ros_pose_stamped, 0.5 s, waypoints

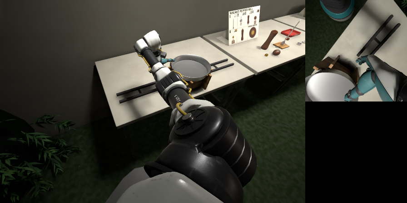R 362 -704 180, -40 -72 -56, 28 49 -83, 96, tips 15 -12 123, 24 106 124, 6 106 125, -10 40 66, -21 39 59. Base. Head -55 50. Camera 36 -70 704, 37 -52 -77, -82 -57 0
pose: {position: {x: 0.3616, y: -0.7041, z: 0.1796}, orientation: {x: -0.225, y: -0.855, z: 0.453, w: 0.116}}
gripper: {position: 0.0960}
thumb: {thumb_x: 0.0149, thumb_y: -0.0124, thumb_z: 0.1228}
index: {index_x: 0.0239, index_y: 0.1057, index_z: 0.1239}
middle: {middle_x: 0.0062, middle_y: 0.1061, middle_z: 0.1254}
ring: {ring_x: -0.0101, ring_y: 0.0402, ring_z: 0.0658}
little: {little_x: -0.0213, little_y: 0.0389, little_z: 0.0593}
base: {forward: 0.0000, left: 0.0000, turn_left: 0.000}
head: {pan: -0.961, tilt: 0.874}

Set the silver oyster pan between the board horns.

pose: {position: {x: 0.3897, y: -0.6600, z: 0.1926}, orientation: {x: -0.226, y: -0.855, z: 0.452, w: 0.118}}
gripper: {position: 0.0959}
thumb: {thumb_x: 0.0150, thumb_y: -0.0126, thumb_z: 0.1227}
index: {index_x: 0.0238, index_y: 0.1055, index_z: 0.1239}
middle: {middle_x: 0.0062, middle_y: 0.1064, middle_z: 0.1254}
ring: {ring_x: -0.0098, ring_y: 0.0399, ring_z: 0.0652}
little: {little_x: -0.0211, little_y: 0.0389, little_z: 0.0593}
base: {forward: 0.0000, left: 0.0001, turn_left: 0.000}
